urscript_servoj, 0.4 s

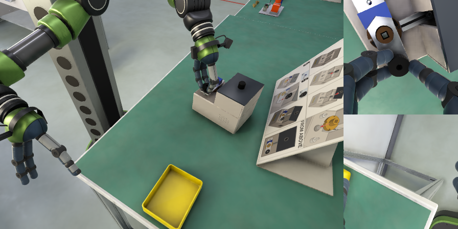R joints 107 -14 96 69 -89 53, 161 -570 95, 42 -42 -80, -90 -13 -41, 126, tips 0 -75 146, 12 74 147, -12 74 147. L joints -48 13 79 3 -42 170, 465 -206 117, 17 -9 -98, 55 -82 17, 18, tips 0 18 145, 12 -17 146, -12 -17 146. Torso joints 816. Base. Camera 478 -710 522, -16 65 -74, 97 24 0
servoj([1.8598, -0.2515, 1.6681, 1.2099, -1.5464, 0.9273]) # right
rq_move(0) # right
set_thumb([0.000, -0.075, 0.146]) # right
set_index([0.012, 0.074, 0.147]) # right
set_middle([-0.012, 0.074, 0.147]) # right
servoj([-0.8460, 0.2268, 1.3752, 0.0522, -0.7300, 2.9610]) # left
rq_move(219) # left
set_thumb([0.000, 0.018, 0.145]) # left
set_index([0.012, -0.017, 0.146]) # left
set_middle([-0.012, -0.017, 0.146]) # left
set_torso([0.816])
set_base([0.000, 0.000, 0.0000])

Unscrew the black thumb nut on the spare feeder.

servoj([1.8590, -0.2516, 1.6683, 1.2098, -1.5456, 0.9276]) # right
servoj([-0.8129, 0.2406, 1.3585, 0.2869, -0.7951, 2.5898]) # left
rq_move(213) # left
set_thumb([0.000, 0.020, 0.145]) # left
set_index([0.012, -0.020, 0.146]) # left
set_middle([-0.012, -0.019, 0.146]) # left
set_base([0.000, 0.000, -0.0003])
